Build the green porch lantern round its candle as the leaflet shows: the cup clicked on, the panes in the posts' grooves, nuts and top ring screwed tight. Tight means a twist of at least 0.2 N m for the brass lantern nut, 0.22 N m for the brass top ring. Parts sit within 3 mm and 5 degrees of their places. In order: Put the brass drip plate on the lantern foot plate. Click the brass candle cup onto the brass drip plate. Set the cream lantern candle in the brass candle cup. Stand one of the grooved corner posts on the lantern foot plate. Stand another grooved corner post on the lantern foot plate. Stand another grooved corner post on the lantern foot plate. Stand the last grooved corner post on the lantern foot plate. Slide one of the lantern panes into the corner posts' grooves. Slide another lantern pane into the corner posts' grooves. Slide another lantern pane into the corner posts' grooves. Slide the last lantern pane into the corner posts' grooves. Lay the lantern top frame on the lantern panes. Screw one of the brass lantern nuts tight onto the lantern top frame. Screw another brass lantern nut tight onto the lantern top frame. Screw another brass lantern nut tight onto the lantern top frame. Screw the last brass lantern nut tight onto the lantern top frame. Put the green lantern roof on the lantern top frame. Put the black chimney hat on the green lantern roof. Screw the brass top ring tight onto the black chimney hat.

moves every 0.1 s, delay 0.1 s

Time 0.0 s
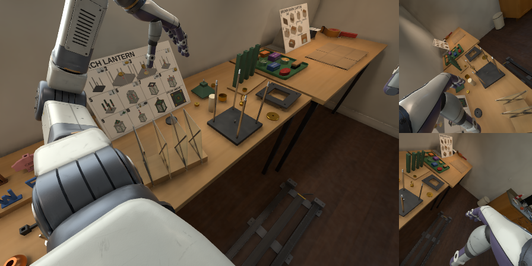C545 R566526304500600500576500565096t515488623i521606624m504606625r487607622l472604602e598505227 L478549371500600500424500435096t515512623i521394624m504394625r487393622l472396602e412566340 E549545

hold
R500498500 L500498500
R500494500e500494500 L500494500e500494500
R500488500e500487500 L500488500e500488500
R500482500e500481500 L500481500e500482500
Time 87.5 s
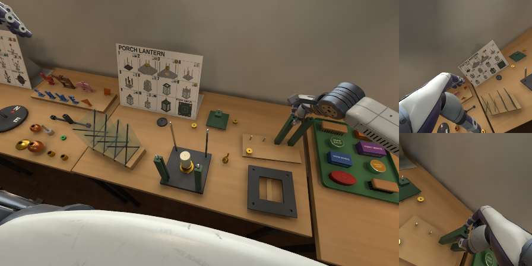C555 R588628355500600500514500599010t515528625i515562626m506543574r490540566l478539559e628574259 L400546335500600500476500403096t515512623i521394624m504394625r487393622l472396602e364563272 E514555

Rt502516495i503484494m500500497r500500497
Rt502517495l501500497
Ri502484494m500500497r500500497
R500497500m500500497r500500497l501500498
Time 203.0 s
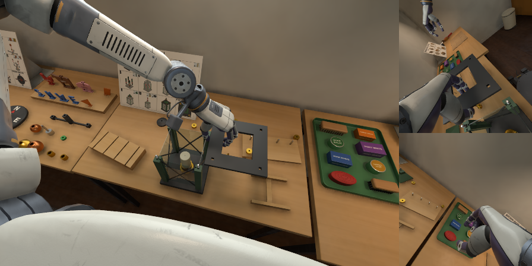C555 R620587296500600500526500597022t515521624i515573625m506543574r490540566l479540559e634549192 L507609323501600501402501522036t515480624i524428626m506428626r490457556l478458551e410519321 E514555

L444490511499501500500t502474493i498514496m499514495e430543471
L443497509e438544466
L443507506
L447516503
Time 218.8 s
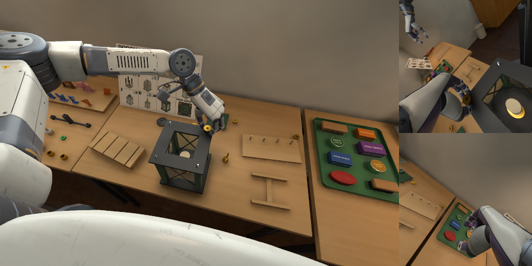C555 R620587296500600500526500597022t515521624i515573625m506543574r490540566l479540559e634548192 L506617336500600500427500569019t514473624i525437626m505440625r490457556l478458551e417555330 E514555

L499500500500551500500t501507499i499495498m501493499r500502503l501502502e544501512
L498501500500549500500t501507500i499493498m501490500r500503504l501503503
L499500500500520501500t501502500i499493498m501490500r500502507l500502505
L500500501500478501500i500496500m500495501e481497496
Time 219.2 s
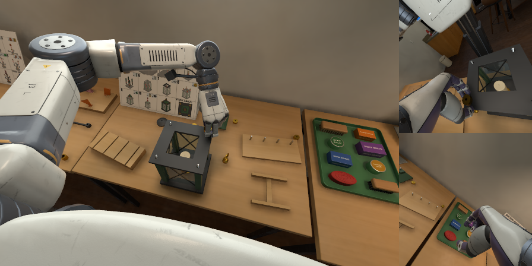C555 R620587296500600500526500597022t515521624i515573625m506543574r490540566l479540559e634549192 L506617336501600500482500598029t515478624i524434624m506434624r490459558l479460553e431556333 E514555

L498500501500451501500i500499501m500500501r500501503l500500503
L498499501500443500500r500500502
L499500500501443499500t500499500r500500502l501500502e452490484
L500500500501444499500r500500502
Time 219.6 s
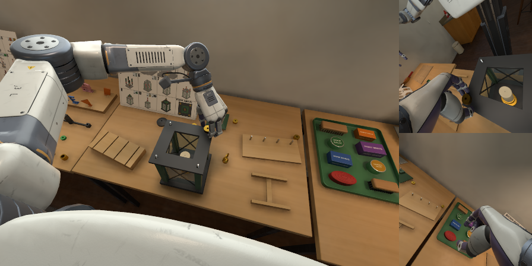C555 R620587296500600500526500597022t515521624i515573625m506543574r490540566l479540559e634549192 L506618336499600500429499571032t515477624i523430625m507430625r490460564l478461557e415554329 E514555

L501499500500450499500r500500502l500500502e469477486
L501499499500459499500
L500499500500465499500l500500501
L500499500500468499500e497475496
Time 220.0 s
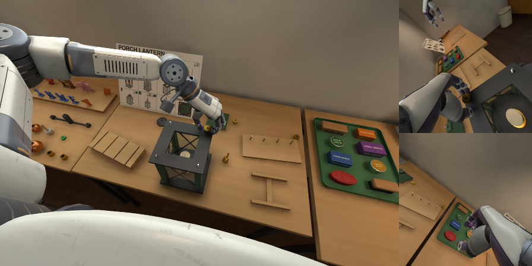C555 R620587296500600500526500597022t515521624i515573625m506543574r490540566l479540559e634549192 L506617336499600500402499518031t515476624i523430625m507430625r490460566l478461559e407546325 E514555

L500499499500469500500
L501499498500470500500
L501500499500470500500
L500500500501467500500
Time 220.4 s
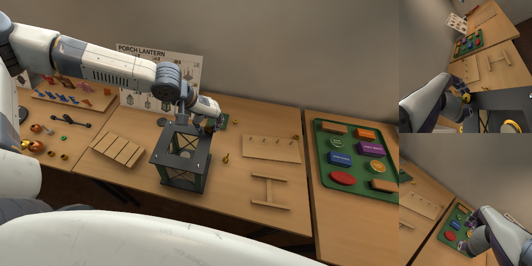C555 R620587296500600500526500597022t515521624i515573625m506543574r490540566l479540559e634549192 L506618336499600499405499469031t515476624i523430625m507430625r490460566l478461559e406540324 E514555

L500500501501461500500e509515506
L500500501501455499500
L501499501500449500500e530514515
L501500500500445500500
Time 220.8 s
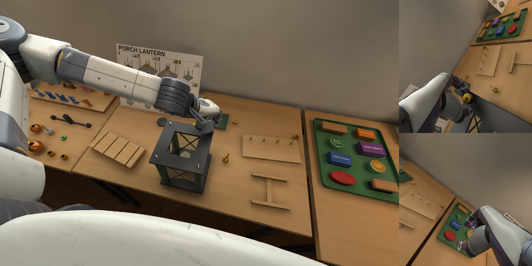C555 R620587296500600500526500597022t515521624i515573625m506543574r490540566l479540559e634549192 L506618336500600500430500428031t515476624i523430625m507430625r490460566l478461559e409545326 E514555

L502500500501443501500e553511519
L501501500500442501500t500496500i500504500m500504500
L501500500500442501500m500505500e555511512
L500500499500447501500t500496500i500504500m500505500e548509507
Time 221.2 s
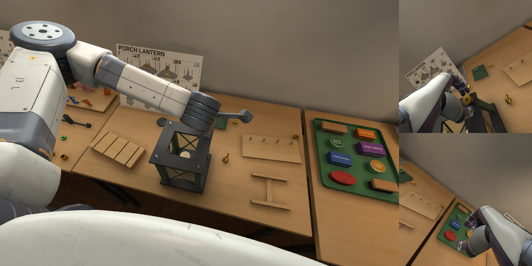C555 R620587296500600500526500597022t515521624i515573625m506543574r490540566l479540559e634549192 L506618336501600500502500400030t515476624i523431625m507431625r490460566l478461559e427551333 E514555

L500500499500483502500t499500500i500499500m499500500
L500500500500526502500t500496499i500501500m500501499r500500499
L498501500500551501500t501489497i500505499m500505498r500500497l501500498e457482494
Re500501500 L498500500500557500500t502483495i499509498m500508497
